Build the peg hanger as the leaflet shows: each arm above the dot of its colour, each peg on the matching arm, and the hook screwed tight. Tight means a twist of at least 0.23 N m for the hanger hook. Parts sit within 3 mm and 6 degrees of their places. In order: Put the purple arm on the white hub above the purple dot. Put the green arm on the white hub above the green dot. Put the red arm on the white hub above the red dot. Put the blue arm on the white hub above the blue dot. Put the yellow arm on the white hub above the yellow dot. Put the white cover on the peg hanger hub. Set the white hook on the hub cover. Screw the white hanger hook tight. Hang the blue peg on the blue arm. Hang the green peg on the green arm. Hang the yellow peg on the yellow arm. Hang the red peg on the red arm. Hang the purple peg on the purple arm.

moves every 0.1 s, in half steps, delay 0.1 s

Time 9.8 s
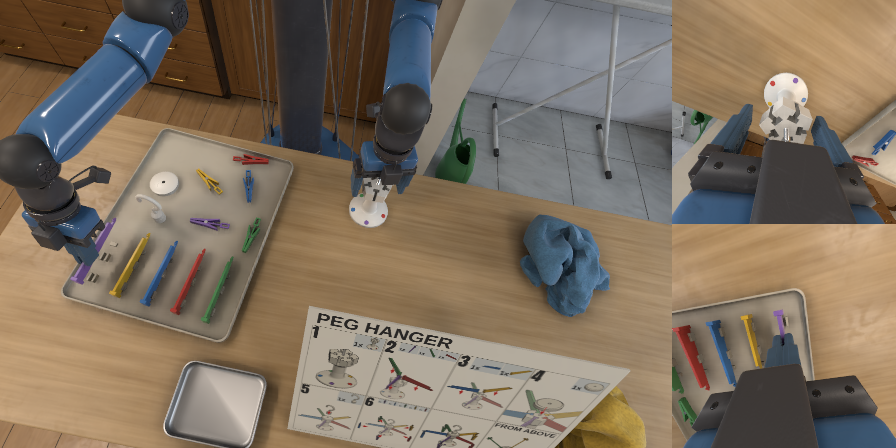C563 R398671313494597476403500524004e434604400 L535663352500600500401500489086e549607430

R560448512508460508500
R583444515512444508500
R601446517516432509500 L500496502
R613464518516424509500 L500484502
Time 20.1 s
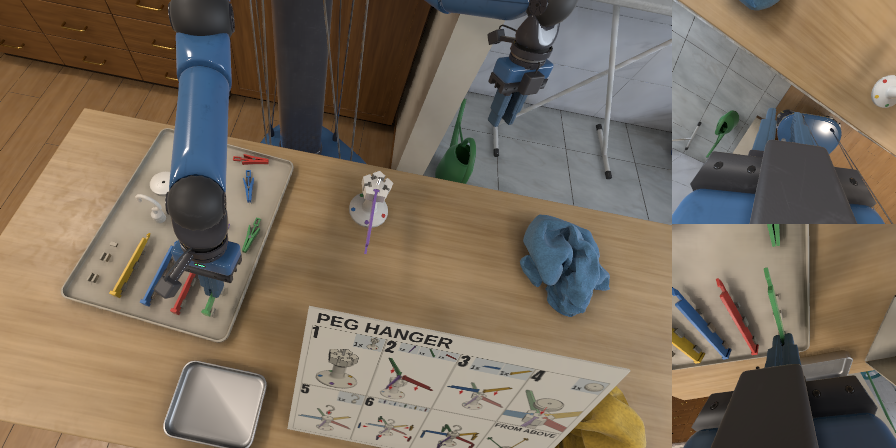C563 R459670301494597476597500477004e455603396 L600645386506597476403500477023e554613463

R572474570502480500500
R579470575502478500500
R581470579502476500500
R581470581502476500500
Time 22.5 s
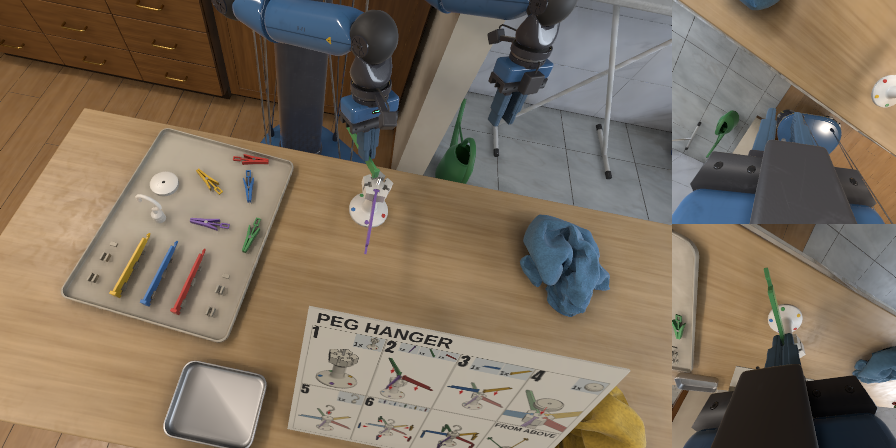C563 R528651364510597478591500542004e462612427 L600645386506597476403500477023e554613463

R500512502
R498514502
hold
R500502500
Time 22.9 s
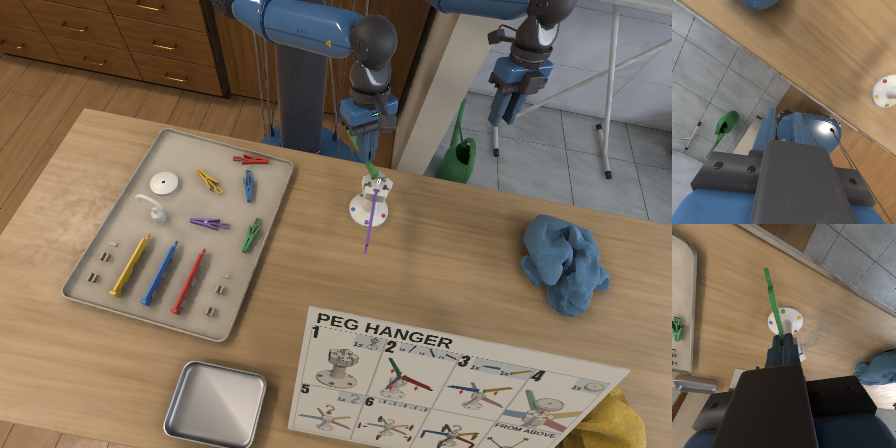C563 R527654365510597478591500542004e461612428 L600645386506597476403500477023e554613463

hold
hold
R500510502
R500520502
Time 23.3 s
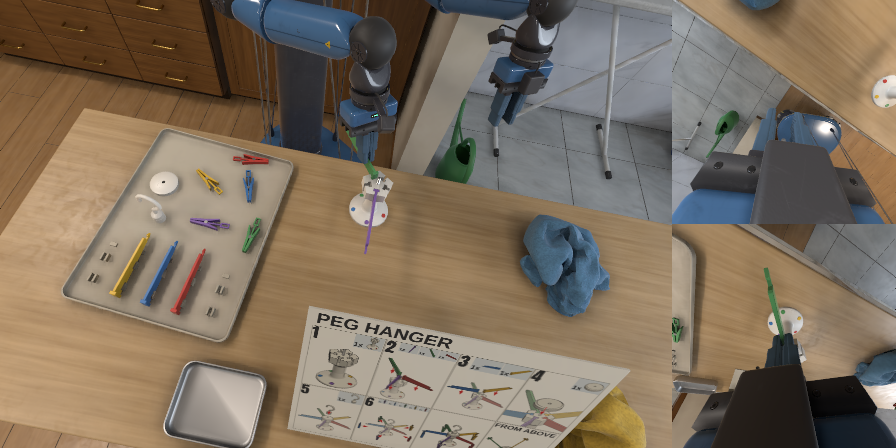C563 R528655365510597478591500542004e461612428 L600645386506597476403500477023e554613463

R500524500
R500518500
R500510500
hold
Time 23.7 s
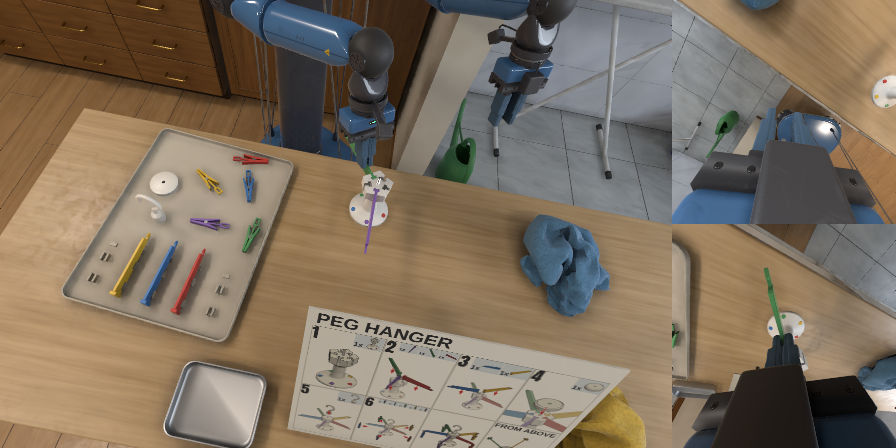C563 R528659365510597478591500542004e461612428 L600645386506597476403500477023e554613463

hold
R500502500500500500518
hold
hold
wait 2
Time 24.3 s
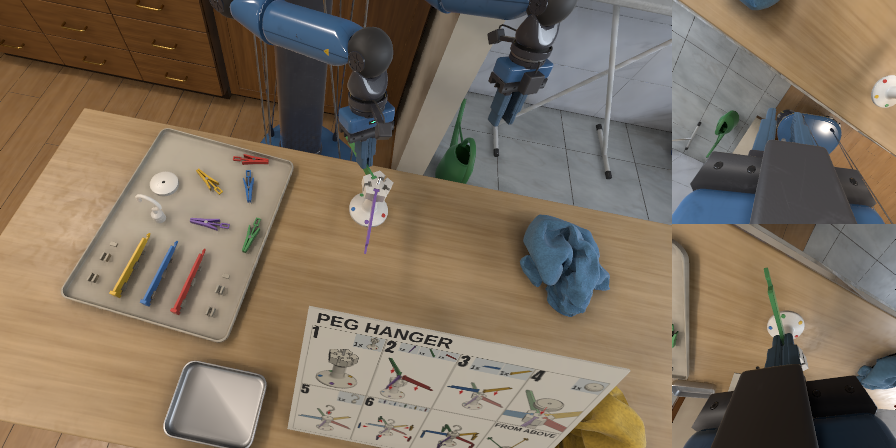C563 R528659365511597477591500542009e460612429 L600645386506597476403500477023e554613463

hold
R500490500
R500474500
R488466492500502500500
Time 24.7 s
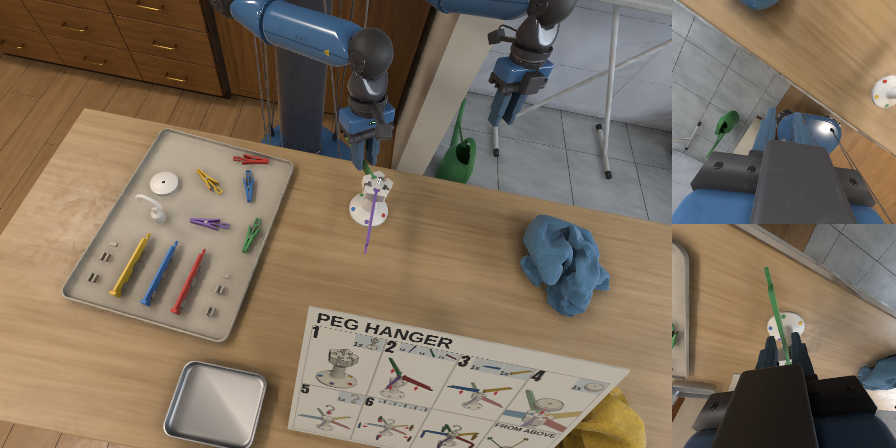C563 R528658365510597478591500542022e461612428 L600645386506597476403500477023e554613463

R469470477500506500500
R445484460502512500500
R422498445502518502500
R410510435502522502500
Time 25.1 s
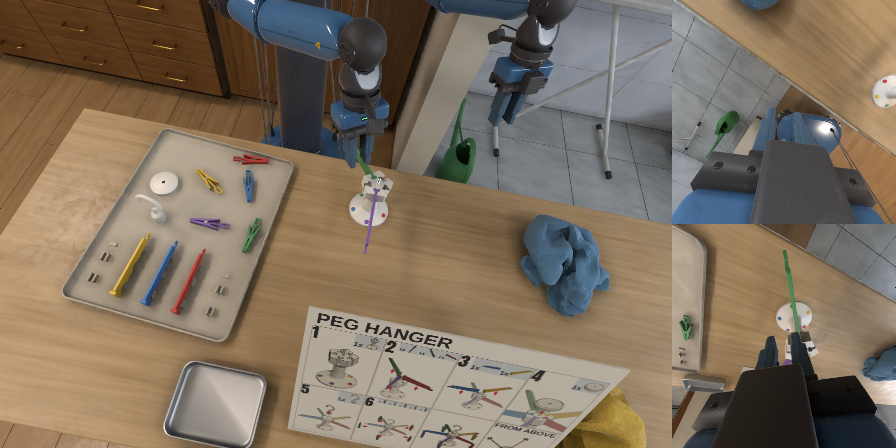C563 R521653360510597478593500538022e460612428 L600645386506597476403500477023e554613463

R408516431500522500500
R408518429500522500500
R408520431500522502500
R410520429500520502500
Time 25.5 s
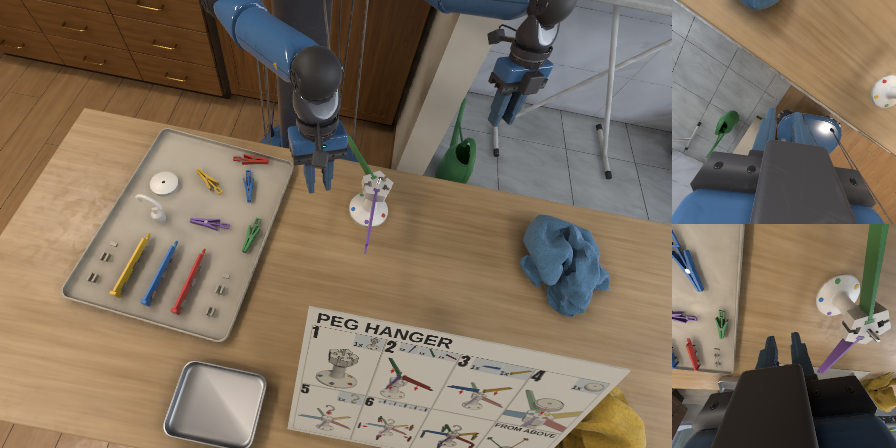C563 R501656345506597478598499522022e457612426 L600645386506597476403500477023e554613463

R408522431500520502500
R408522431498522500500
R408520431498522500500
R408518431498522502500
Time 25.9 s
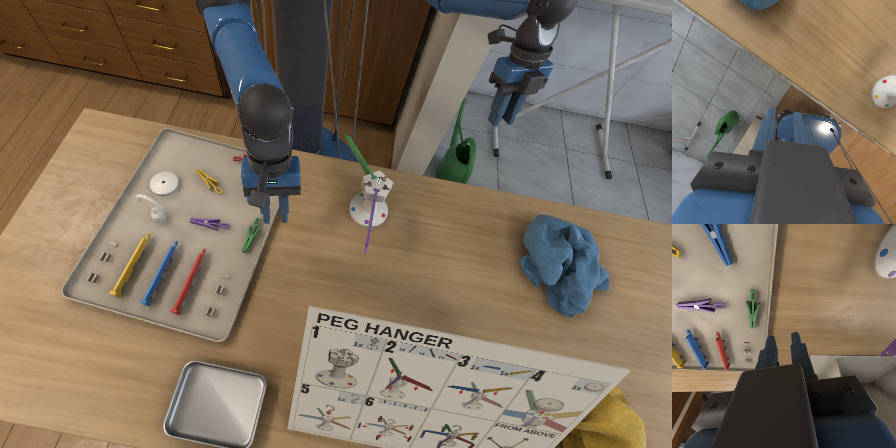C563 R478661328502597477600499504022e455611417 L600645386506597476403500477023e554613463

R408518429498522502500
R408520431498522502500
R408518431498522502500
R412516433498520500500
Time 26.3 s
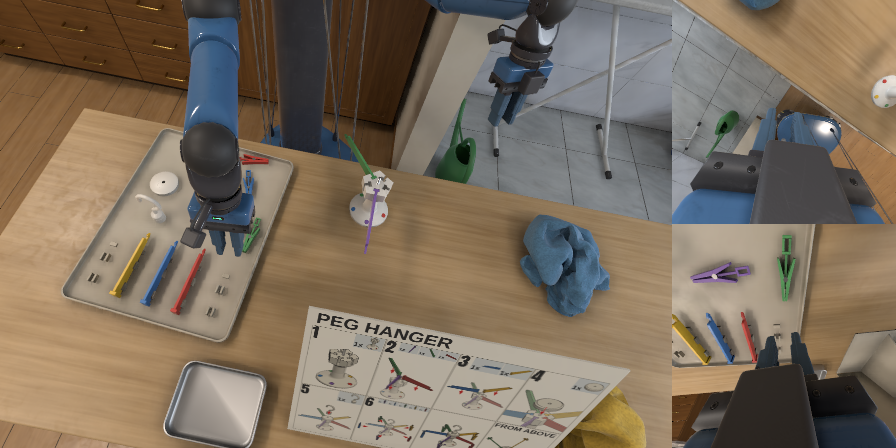C563 R458665313497597477599500487022e452607404 L600645386506597476403500477023e554613463

R420516439498518500500
R434514452498514502500
R455508467498510502500
R475504481498506500500
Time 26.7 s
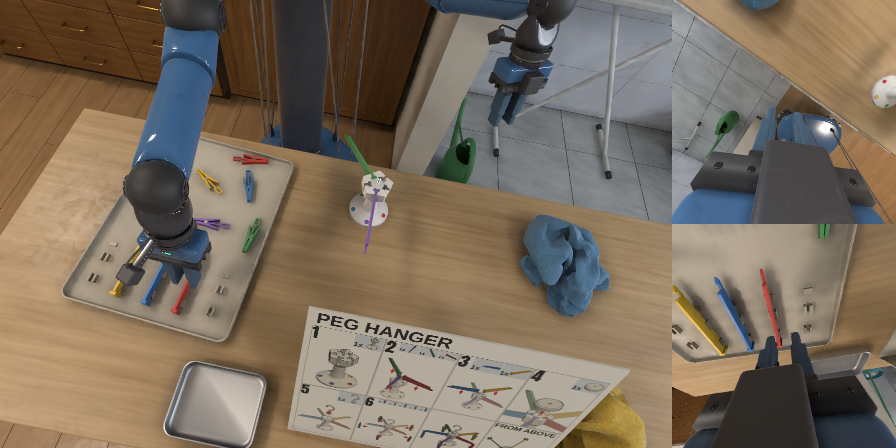C563 R442669301494597477597500475022e448602393 L600645386506597476403500477023e554613463

R490500492
hold
hold
hold
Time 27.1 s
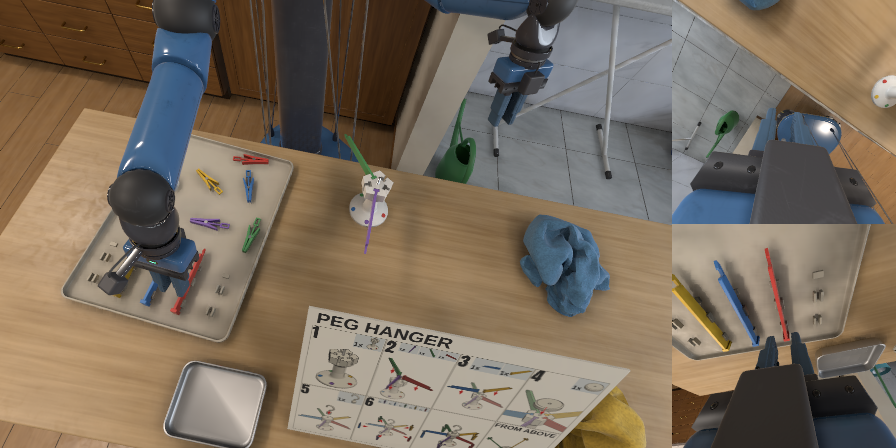C563 R440669299494597476596499474022e448602392 L600645386506597476403500477023e554613463

R502514504
R504528510
R504534512
R504536508
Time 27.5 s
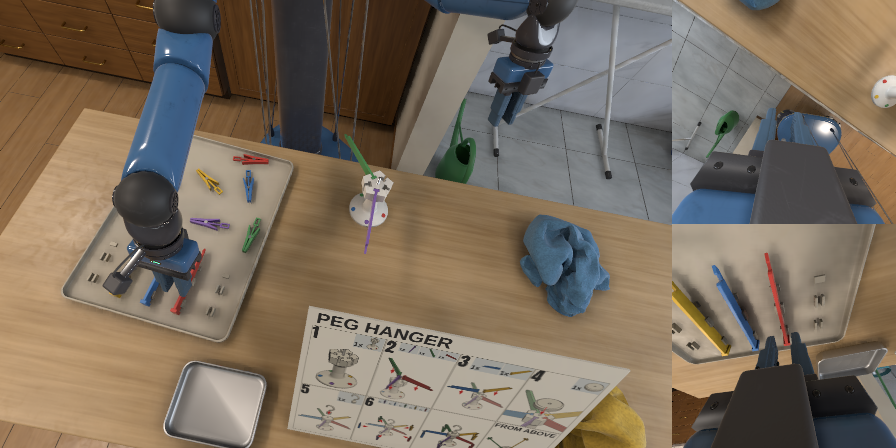C563 R440673300494597476596499474022e448602393 L600645386506597476403500477023e554613463

R502532504
R500524502
R500514502
hold
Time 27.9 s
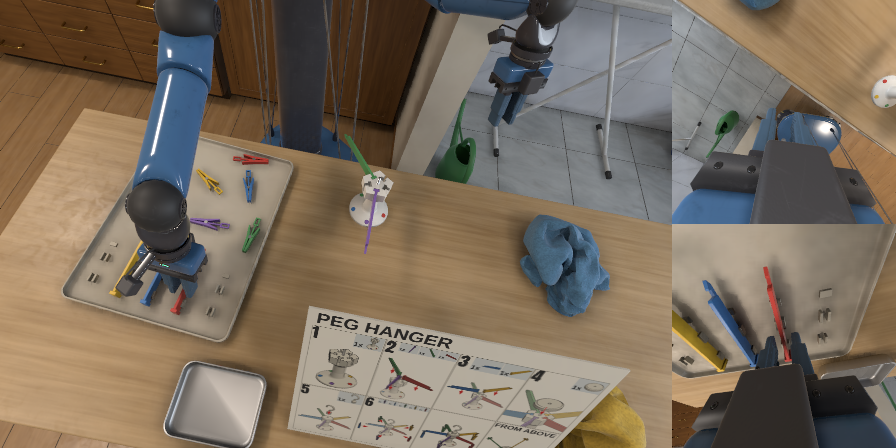C563 R441680301494597476596499474022e448602392 L600645386506597476403500477023e554613463

hold
R500498500500500500478
hold
hold
hold
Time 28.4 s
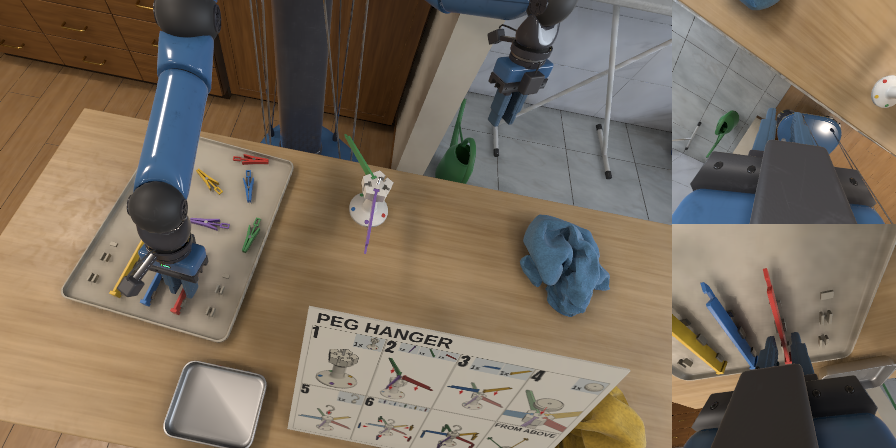C563 R441680301494597476596499474018e448602392 L600645386506597476403500477023e554613463

hold
hold
R500498500
R500484500
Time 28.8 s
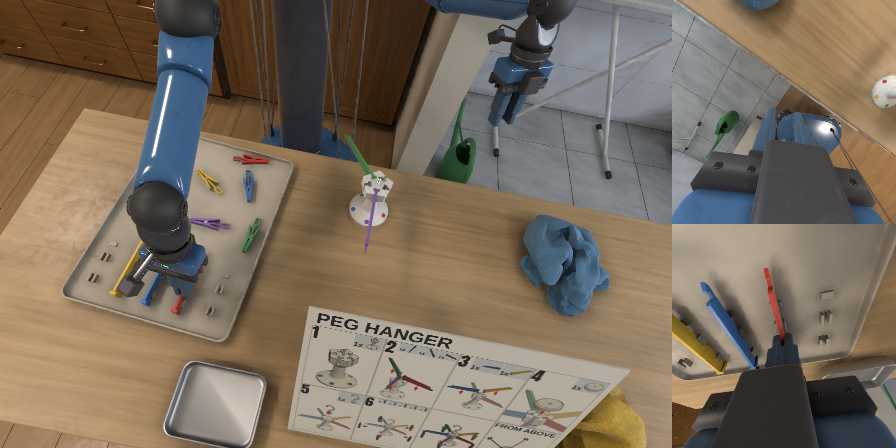C563 R441680301494597476596499474004e448602392 L600645386506597476403500477023e554613463

R500470500
R500464502
R500466502
R500478500
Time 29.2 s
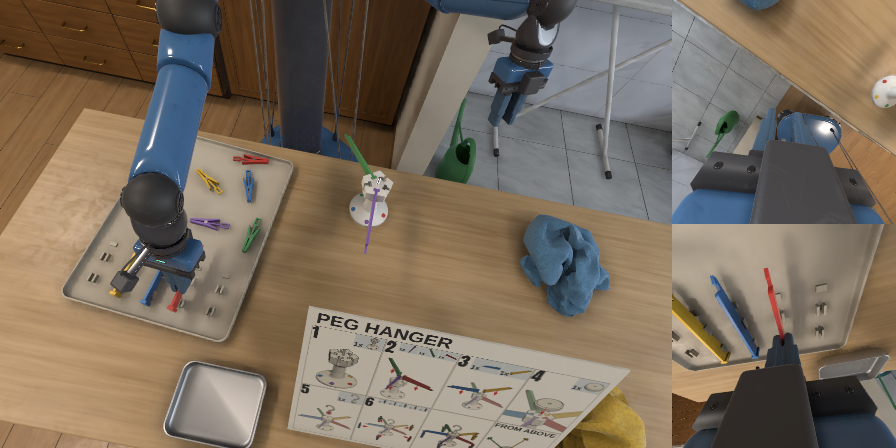C563 R441673301494597476596499474004e448603394 L600645386506597476403500477023e554613463

hold
hold
hold
R514496506500508500500
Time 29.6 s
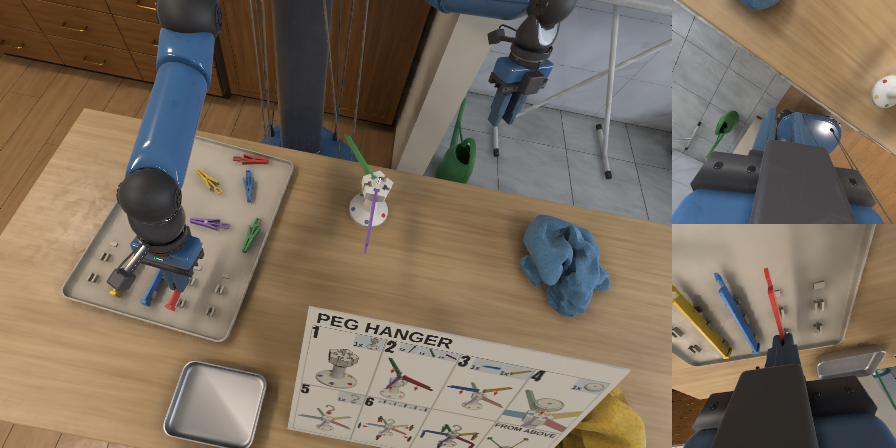C563 R441672301494597476596499474004e448603394 L600645386506597476403500477023e554613463

R532488513502516498500
R555482522504526496500
R577476529506536496500
R595470535506546496500
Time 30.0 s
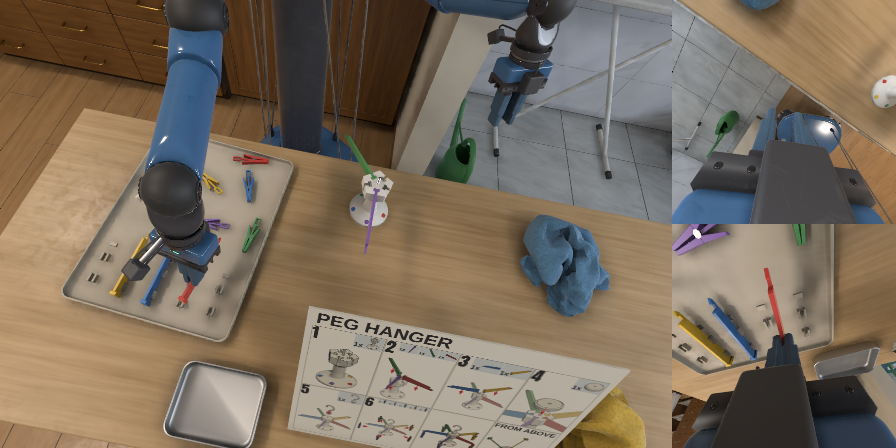C563 R452668306492598480590498455004e452604397 L600645386506597476403500477023e554613463

R607466538506552496500
R611466542506554496500
R614466544506554496500
R613464542506554498500
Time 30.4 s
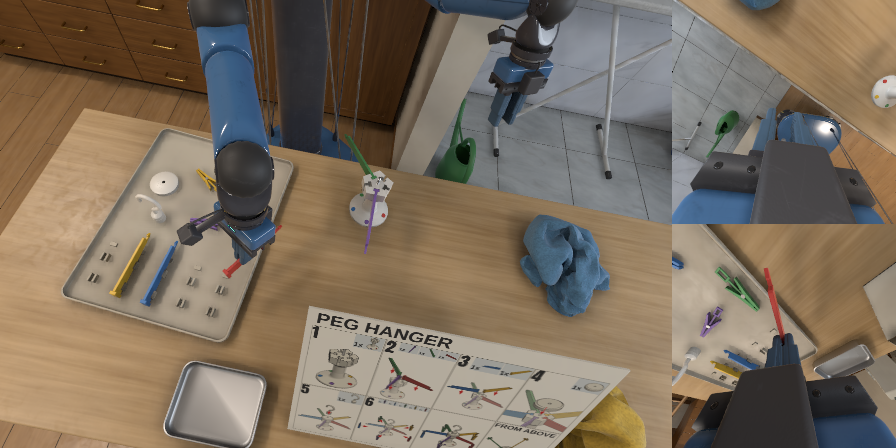C563 R476661315488598487565498424004e461604399 L600645386506597476403500477023e554613463

R613462542506554498500
R613464542504554498500
R615468542504556500500
R615468542504556502500
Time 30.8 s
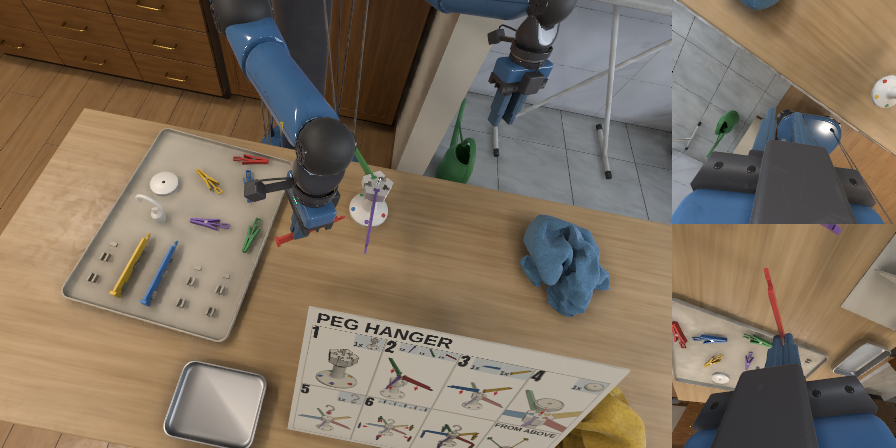C563 R501653324485599496528500404004e472601397 L600645386506597476403500477023e554613463

R616468544502556504500
R616470544502554504500
R618470544502554504500
R618472544502556506500
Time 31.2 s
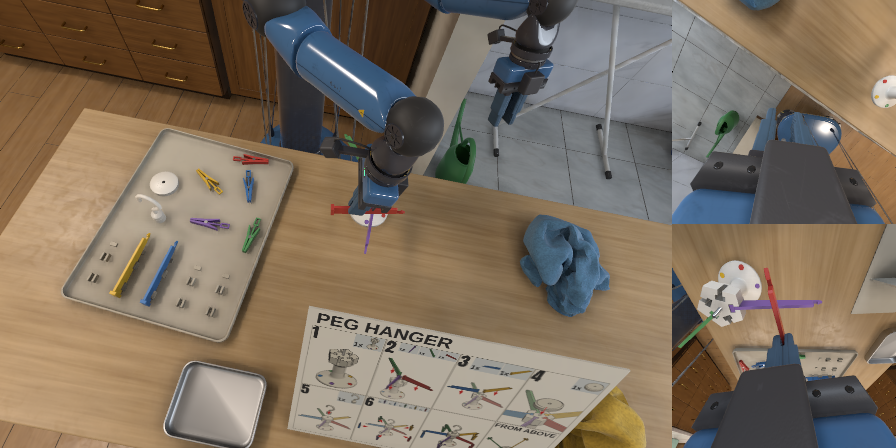C563 R527646334481598504487502401004e487593393 L600645386506597476403500477023e554613463

R611478542500554508500
R593504537500546506500
R569530530500534504500
R529538523498520502500
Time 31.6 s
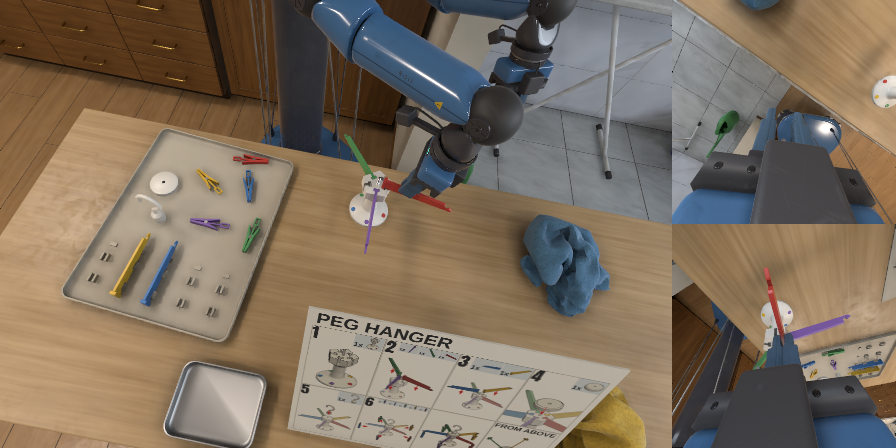C563 R546646341478597511456500410004e499582390 L600645386506597476403500477023e554613463

R496530514
R488518508500502498500
hold
hold
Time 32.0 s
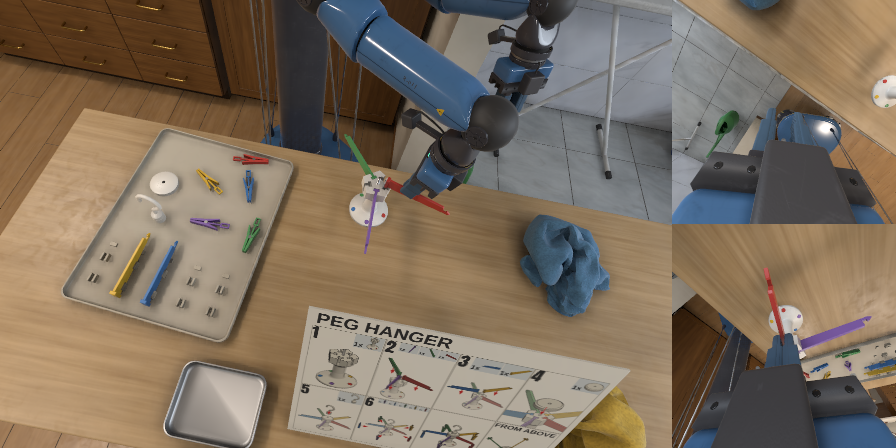C563 R547651344479597512451500413004e501581390 L600645386506597476403500477023e554613463

hold
hold
hold
R496502500
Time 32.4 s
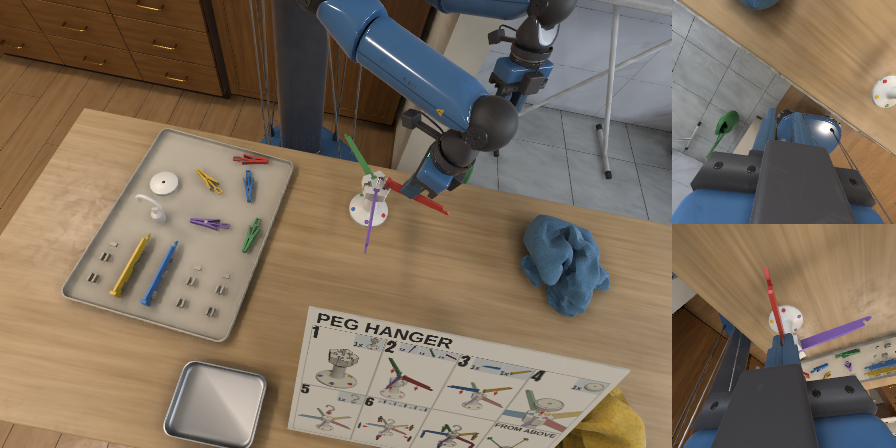C563 R547651344479597512451500413004e501581390 L600645386506597476403500477023e554613463

R494506500
R496510500
R498514500
hold
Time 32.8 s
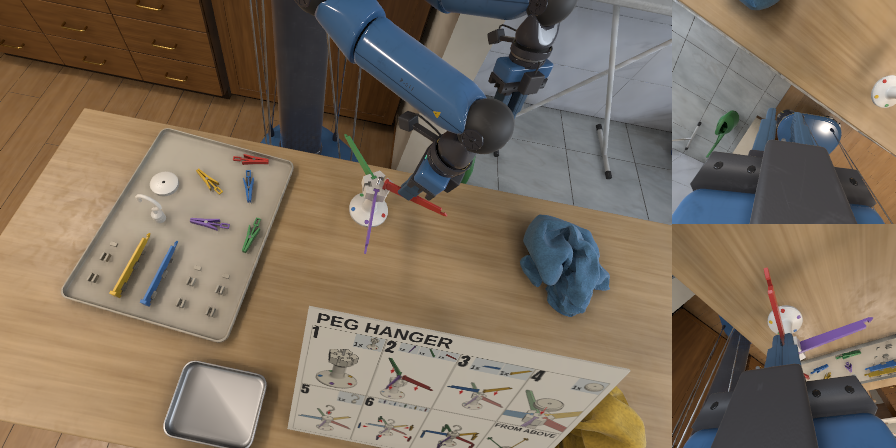C563 R546654344479597512451500413004e501581390 L600645386506597476403500477023e554613463

hold
hold
hold
R500510502
R498520502
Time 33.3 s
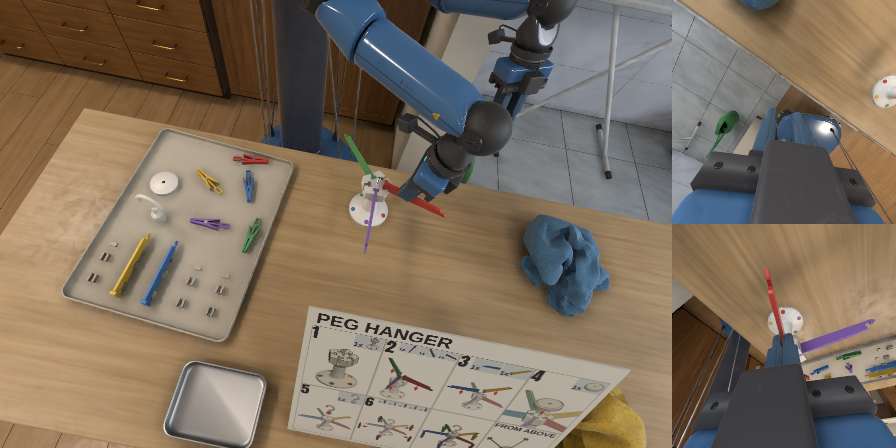C563 R546654344479597512451500413004e501581390 L600645386506597476403500477023e554613463

R500522500
R500520498
R500512500
hold
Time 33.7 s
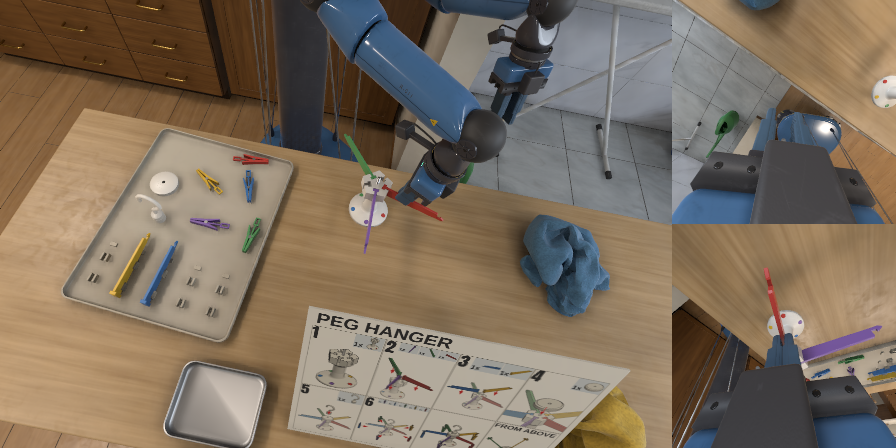C563 R546659344478597512451500413004e502579389 L600645386506597476403500477023e554613463

hold
R500502500500500500518
hold
hold
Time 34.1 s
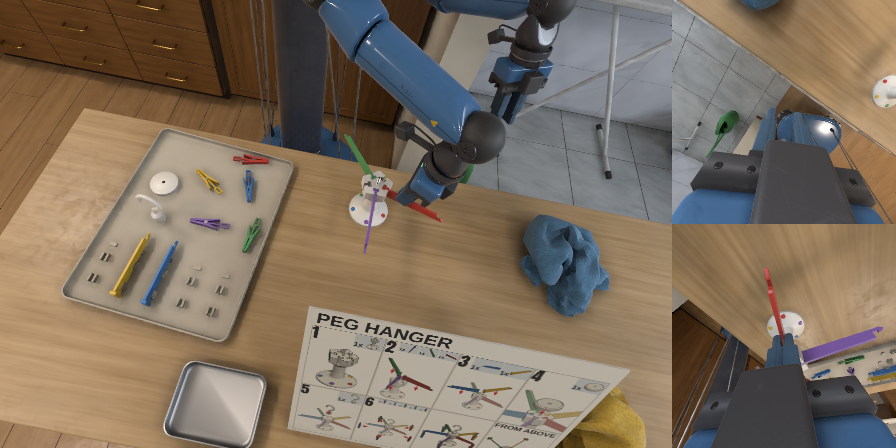C563 R546659344478597512451500413006e503579389 L600645386506597476403500477023e554613463

hold
hold
hold
R500490502
R500472502
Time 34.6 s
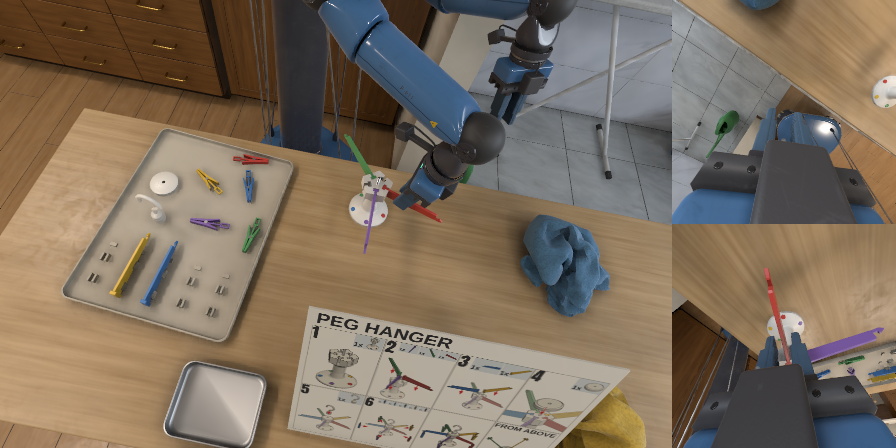C563 R546659344478597512451500413022e502579389 L600645386506597476403500477023e554613463

R486466496498504500500
R460472487494512500500
R429482478490520500500
R403492471486528498500
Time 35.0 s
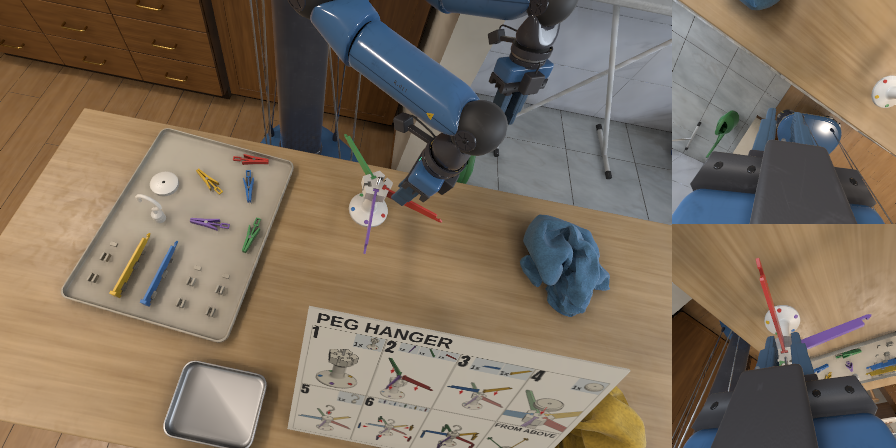C563 R541652342479597510446497416022e494589393 L600645386506597476403500477023e554613463

R387500468484534499500
R383504468484536499500
R385508468484536499500
R385516468484536499500
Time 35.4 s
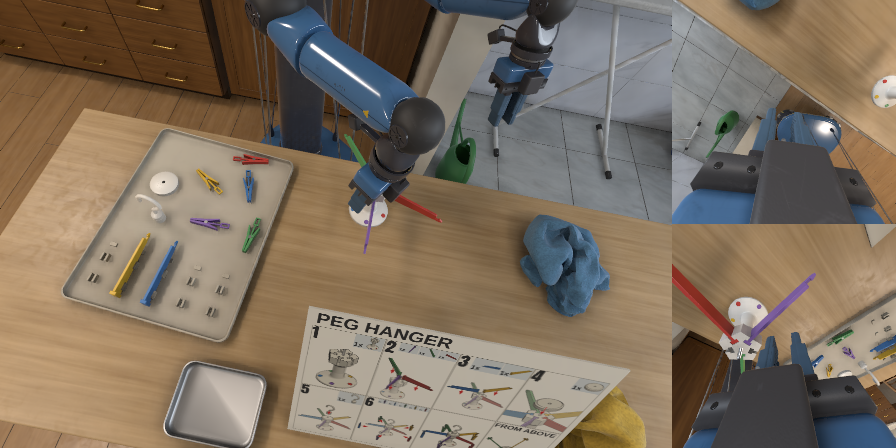C563 R520652336483598504429490430022e481598397 L600645386506597476403500477023e554613463

R387520466484534499500
R385522464484534497500
R385522462484536495500
R387522464484536495500
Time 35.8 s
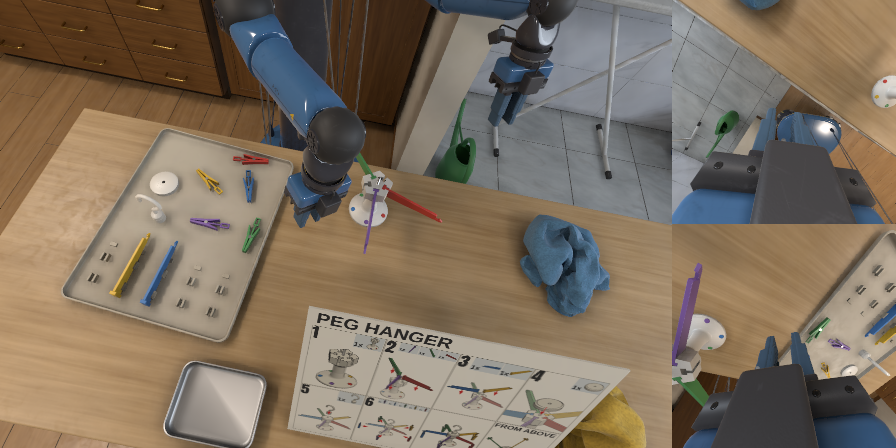C563 R492657327486599496411485457022e465605403 L600645386506597476403500477023e554613463

R389520466486534494500
R391520468486534494500
R391520466486534494500
R389522466486534492500
